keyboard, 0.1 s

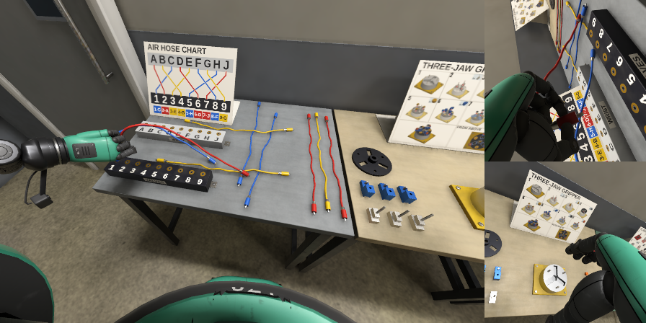R 522 59 153, 0 100 1, 58 -1 82, 96, tips 15 -12 123, 21 106 124, 4 106 125, -13 107 122, -28 104 102. L -337 387 364, 2 60 80, -100 1 2, 2, tips 18 -34 107, 19 -57 108, 7 -45 62, -10 -44 56, -22 -42 51. Base. Head 5 48. Camera 551, 0 78 63, 100 0 0

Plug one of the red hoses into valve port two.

L> a10 f4 w4 i1 q4 x2 thumb 0 -2 -2 index 0 2 -2
